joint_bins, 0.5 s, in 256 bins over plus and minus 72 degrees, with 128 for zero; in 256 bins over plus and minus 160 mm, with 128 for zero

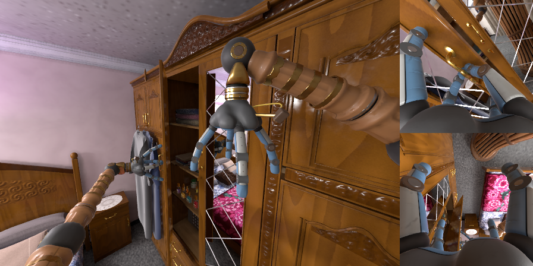R joints 33 122 -56 95 129 -115 -8, 496 -53 1867, 0 0 -100, 0 100 0, 195, tips 0 -110 179, 109 0 179, 0 109 179, -109 0 179. L joints 35 75 -36 35 -58 77 -166, 985 348 1671, 47 -88 0, -88 -47 0, 0, tips 0 7 179, 116 0 177, 1 -6 177, -121 0 175. Torso joints 714. Camera 130 9 2020, 98 8 -16, 9 -100 0

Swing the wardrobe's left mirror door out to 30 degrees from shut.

128 128 128 128 128 128 128 255 128 128 128 128 128 128 128 128 128 128 128 128 128 128 128 129 128 128 128 0 128 128 128 128 128 128 128 128 128 128 128 128 128
